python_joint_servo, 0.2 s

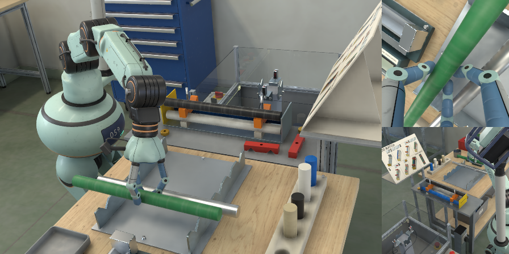R joints 39 53 43 -12 66 -124, 517 -506 1007, 0 -34 -94, 1 94 -34, 26, tips 0 -26 147, 13 13 144, -13 13 143. Torso joints 277. Base. Camera 1054 -1213 1687, -41 76 -50, 90 42 -11
arm.servo_j([0.680, 0.933, 0.743, -0.201, 1.155, -2.167])
arm.gripper.move(0.026)
arm.move_thumb(0.000, -0.026, 0.147)
arm.move_index(0.013, 0.013, 0.144)
arm.move_middle(-0.013, 0.013, 0.143)
torso.move(0.277)
base.move(0.000, 0.000, 0.000)

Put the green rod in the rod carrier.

arm.servo_j([0.674, 0.857, 0.757, -0.196, 1.202, -2.180])
arm.gripper.move(0.011)
arm.move_thumb(0.000, -0.010, 0.140)
arm.move_index(0.005, 0.002, 0.138)
arm.move_middle(-0.005, 0.002, 0.138)
